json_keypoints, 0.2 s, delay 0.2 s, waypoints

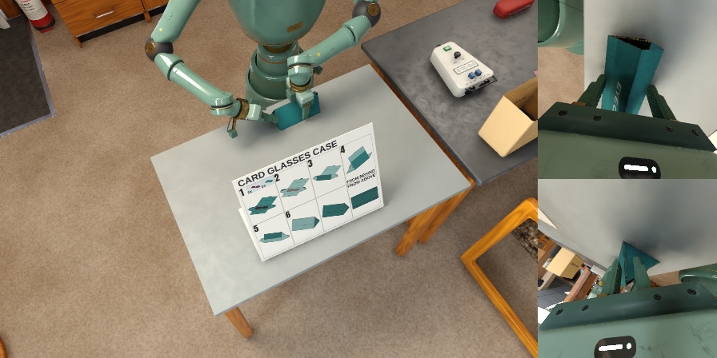R 387 -218 46, 19 73 -66, -74 -33 -58, 22. L 374 -101 22, 0 0 -100, 100 1 0, 71. Base. Camera 1178 -553 1201, -45 17 -88, 45 89 -6
{"right": {"points": [364.1, -305.2, 125.0, 402.6, -210.8, 58.2, 371.0, -224.8, 33.7]}, "left": {"points": [373.7, -101.7, 142.0, 418.8, -100.7, 22.0, 328.2, -101.8, 22.1]}, "base": [0.0, 0.0, 0.000]}

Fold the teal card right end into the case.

{"right": {"points": [364.5, -302.7, 124.6, 402.9, -207.9, 58.4, 371.4, -221.7, 33.8]}, "left": {"points": [372.8, -101.8, 139.4, 417.4, -101.0, 19.3, 327.7, -102.1, 19.5]}, "base": [0.2, 0.0, 0.000]}
